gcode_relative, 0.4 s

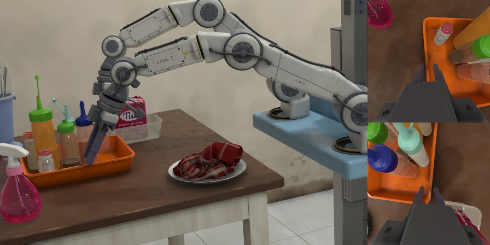R 850 -269 821, 31 17 -93, 0 -98 -18, 24. L 928 -50 818, 45 -16 -88, 0 -98 18, 24. Camera 1149 1455 1316, -29 -92 -28, -94 33 -8

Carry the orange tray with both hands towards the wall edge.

T1 G91 G1 X-51.4 Y1.6 Z60.6 A-0.3 B0.3 C0.4 S53.4
T2 G91 G1 X-47.2 Y-1.3 Z63.0 A-0.1 B-0.1 C-0.1 S53.3
